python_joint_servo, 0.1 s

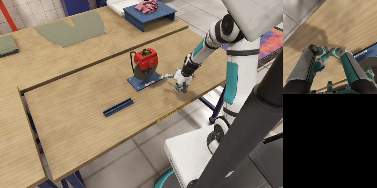R joints 9 22 126 24 18 -46, 541 -43 59, 28 8 -96, 93 24 29, 155, tips 0 -23 148, 14 -5 148, 69 94 130, -69 95 130, -12 -4 147. Torso joints 625. Base. Camera -167 412 892, 64 -20 -74, -32 -95 -2
arm.servo_j([0.155, 0.389, 2.202, 0.425, 0.308, -0.801])
arm.gripper.move(0.155)
arm.move_thumb(0.000, -0.023, 0.148)
arm.move_index(0.014, -0.005, 0.148)
arm.move_middle(0.069, 0.094, 0.130)
arm.move_ring(-0.069, 0.095, 0.130)
arm.move_little(-0.012, -0.004, 0.147)
torso.move(0.625)
base.move(0.000, 0.000, 0.000)

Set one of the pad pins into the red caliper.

arm.servo_j([0.218, 0.430, 2.131, 0.449, 0.341, -0.871])
arm.move_index(0.009, -0.005, 0.146)
arm.move_middle(0.068, 0.094, 0.130)
arm.move_ring(-0.069, 0.095, 0.129)
arm.move_little(-0.007, -0.003, 0.144)
